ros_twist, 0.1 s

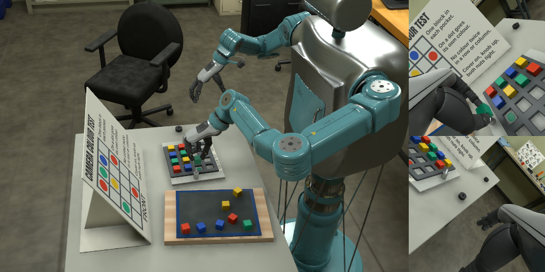R 353 -323 77, -11 0 -99, 99 0 -11, 96, tips 15 -12 123, 21 106 124, 4 106 125. L 502 15 84, 0 0 -100, -99 12 0, 7, tips 15 -31 124, 15 -62 125, 7 -45 63. Base. Camera 837 1112 1024, -25 -76 -60, -95 30 2

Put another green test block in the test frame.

right_twist: {linear: {x: 0.000, y: 0.000, z: 0.000}, angular: {x: 0.00, y: 0.00, z: 0.00}}
right_gripper: {position: 0.096}
right_thumb: {thumb_x: 0.000, thumb_y: 0.000, thumb_z: 0.000}
right_index: {index_x: 0.000, index_y: 0.000, index_z: 0.000}
right_middle: {middle_x: 0.000, middle_y: 0.000, middle_z: 0.000}
left_twist: {linear: {x: -0.035, y: -0.064, z: -0.068}, angular: {x: 0.00, y: -0.01, z: 0.06}}
left_gripper: {position: 0.000}
left_thumb: {thumb_x: 0.000, thumb_y: 0.000, thumb_z: 0.000}
left_index: {index_x: 0.000, index_y: 0.000, index_z: 0.000}
left_middle: {middle_x: 0.000, middle_y: 0.000, middle_z: 0.000}
cmd_vel: {linear: {x: 0.000, y: 0.000}, angular: {z: 0.00}}
